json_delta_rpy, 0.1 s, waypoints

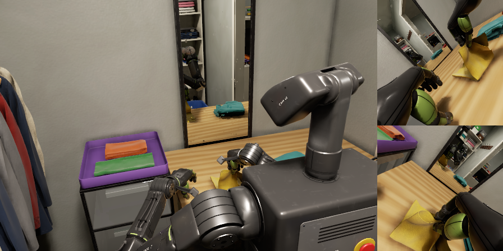R 564 -17 919, 29 -1 -96, 96 -4 29, 0, tips 15 40 125, 23 51 126, 4 49 126, -13 47 121, -27 49 109. L 529 174 896, 38 -28 -88, -71 52 -47, 60, tips 15 -9 125, 21 -84 125, 4 -84 125, -12 -85 122, -27 -87 110. Base. Camera -407 357 1580, 90 -19 -40, -23 -97 -6

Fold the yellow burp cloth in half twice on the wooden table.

{"right": {"position": {"x": 28.4, "y": -0.7, "z": -6.8}, "rotation": {"roll": 0.3, "pitch": 7.3, "yaw": 0.0}, "thumb": {"thumb_x": 1.4, "thumb_y": 19.6, "thumb_z": -7.6}, "index": {"index_x": -3.1, "index_y": -10.9, "index_z": -4.4}, "middle": {"middle_x": 0.6, "middle_y": -5.1, "middle_z": -2.4}, "ring": {"ring_x": 0.0, "ring_y": -0.1, "ring_z": 0.0}, "little": {"little_x": 0.0, "little_y": 0.9, "little_z": 0.0}}, "left": {"position": {"x": -0.7, "y": -0.4, "z": -0.1}, "rotation": {"roll": 0.2, "pitch": 0.1, "yaw": -0.6}, "thumb": {"thumb_x": 0.1, "thumb_y": 0.3, "thumb_z": 0.0}, "index": {"index_x": 0.0, "index_y": 0.7, "index_z": 0.0}, "middle": {"middle_x": 0.0, "middle_y": 0.2, "middle_z": 0.0}, "ring": {"ring_x": 0.0, "ring_y": -0.3, "ring_z": 0.0}, "little": {"little_x": -0.1, "little_y": 0.1, "little_z": 0.0}}, "base": {"forward": 0.0, "left": -0.4, "turn_left": 0.0}}
